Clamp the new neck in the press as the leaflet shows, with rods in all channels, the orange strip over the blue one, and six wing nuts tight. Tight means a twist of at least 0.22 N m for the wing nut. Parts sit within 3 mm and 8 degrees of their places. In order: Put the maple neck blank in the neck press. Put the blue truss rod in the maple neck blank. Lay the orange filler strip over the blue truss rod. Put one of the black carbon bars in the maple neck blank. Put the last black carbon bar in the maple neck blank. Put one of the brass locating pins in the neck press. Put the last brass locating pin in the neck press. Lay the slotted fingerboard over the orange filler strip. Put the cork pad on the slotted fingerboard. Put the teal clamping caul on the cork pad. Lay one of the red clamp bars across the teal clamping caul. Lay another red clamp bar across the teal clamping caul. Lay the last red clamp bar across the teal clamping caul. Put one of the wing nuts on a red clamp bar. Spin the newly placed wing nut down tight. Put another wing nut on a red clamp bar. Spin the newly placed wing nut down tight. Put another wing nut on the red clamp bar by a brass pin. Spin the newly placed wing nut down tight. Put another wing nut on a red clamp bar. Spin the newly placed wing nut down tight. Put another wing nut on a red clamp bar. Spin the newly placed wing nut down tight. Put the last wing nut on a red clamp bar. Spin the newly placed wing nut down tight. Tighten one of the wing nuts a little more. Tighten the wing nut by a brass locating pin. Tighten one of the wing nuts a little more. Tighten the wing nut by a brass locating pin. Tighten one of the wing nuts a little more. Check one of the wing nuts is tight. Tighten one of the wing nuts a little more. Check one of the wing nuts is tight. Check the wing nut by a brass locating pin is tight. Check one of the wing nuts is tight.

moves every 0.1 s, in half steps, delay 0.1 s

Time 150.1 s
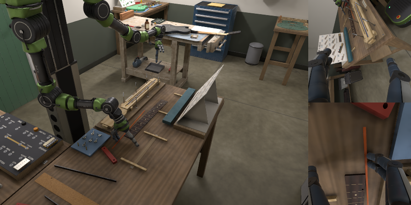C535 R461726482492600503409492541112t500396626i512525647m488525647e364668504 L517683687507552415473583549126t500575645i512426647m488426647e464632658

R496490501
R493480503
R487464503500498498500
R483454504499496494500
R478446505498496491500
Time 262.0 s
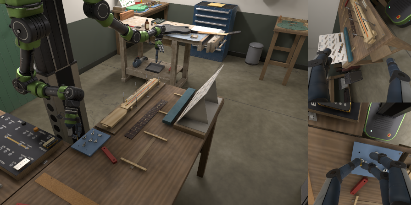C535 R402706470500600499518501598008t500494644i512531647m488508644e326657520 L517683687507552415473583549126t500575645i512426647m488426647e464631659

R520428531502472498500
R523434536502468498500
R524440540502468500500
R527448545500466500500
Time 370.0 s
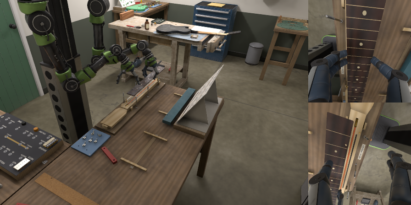C535 R463686581500600500401500511126t500425646i512574647m488574647e379666541 L500693614497600497588501452052t500534645i512466646m488465647e405667629

L457498480
L450502476
L450512476
L461528481500500498500
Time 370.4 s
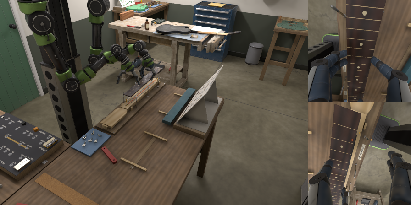C535 R463686581500600500401500511126t500425646i512574647m488574647e379666541 L494693611497600497588501452052t500534645i512466646m488465647e399666631

L476542488
L489550495
L494550499
L496544499
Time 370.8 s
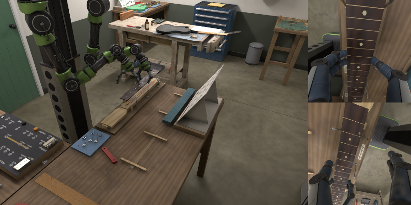C535 R463686581500600500401500511126t500425646i512574647m488574647e379666541 L489699609498600497588501452052t500534645i512466646m488465647e392665633

L497532497
L497520497
hold
hold
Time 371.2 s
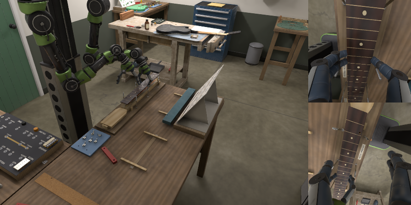C535 R463686581500600500401500511126t500425646i512574647m488574647e379666541 L489706609498600497588501452052t500534645i512466646m488466647e391664633

hold
hold
L498500500
L500504500
L500506500
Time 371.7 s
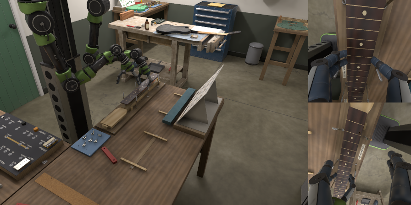C535 R463686581500600500401500511126t500425646i512574647m488574647e379666541 L489706609498600497588501452052t500534645i512466646m488466647e391664633

L500506500
hold
hold
hold
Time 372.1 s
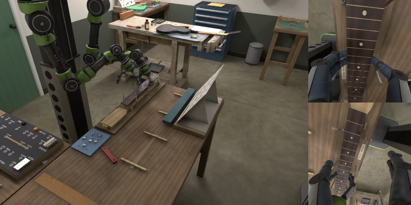C535 R463686581500600500401500511126t500425646i512574647m488574647e379666541 L489708609498600497588501452052t500534645i512466646m488466647e391664633

L496500499
L496502499
L496506499
L496508499
L496508499
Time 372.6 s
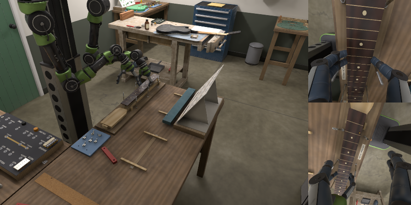C535 R463686581500600500401500511126t500425646i512574647m488574647e379666541 L489709609498600497588501452052t500534645i512466646m488466647e391664633

L496506501
hold
hold
hold
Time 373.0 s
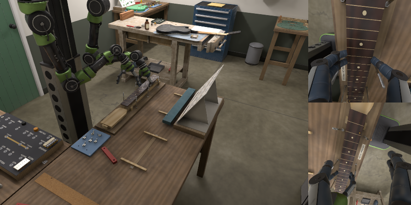C535 R463686581500600500401500511126t500425646i512574647m488574647e379666541 L489710609498600497588501452052t500534645i512466646m488466647e390664633

L498500498
hold
hold
hold
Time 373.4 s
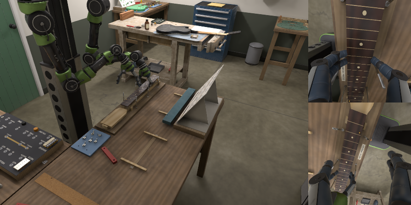C535 R463686581500600500401500511126t500425646i512574647m488574647e379666541 L489710608498600497588501452052t500534645i512466646m488466647e390664633

L498500500
L498502498
L500502498
L500504498
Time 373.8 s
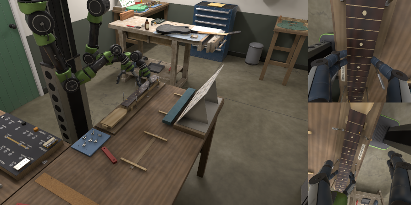C535 R463686581500600500401500511126t500425646i512574647m488574647e379666541 L489711608498600497588501452052t500534645i512466646m488466647e390664633

L498504500
L498506500
L496506499498500502500
hold
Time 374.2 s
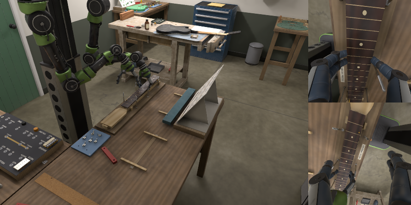C535 R463686581500600500401500511126t500425646i512574647m488574647e379666541 L489712608498600497588501452052t500534645i512466646m488466647e390664633

L496504501
hold
hold
hold
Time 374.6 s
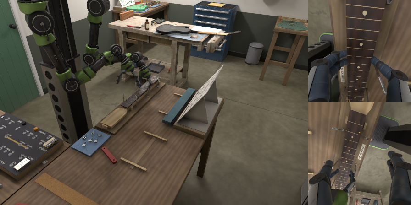C535 R463686581500600500401500511126t500425646i512574647m488574647e379666541 L489713608497600496588501452052t500534645i512466646m488466647e390664633

hold
L498498500
L498502500
L498504500498500502500
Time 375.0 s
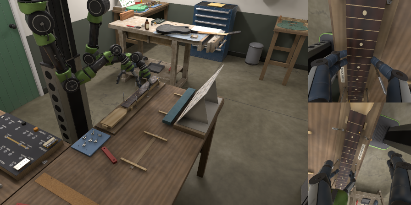C535 R463686581500600500401500511126t500425646i512574647m488574647e379666541 L489713608497600496588501452052t500534645i512466646m488466647e390664633

L498506502
L498506502496500501500
L498504500
L498504500
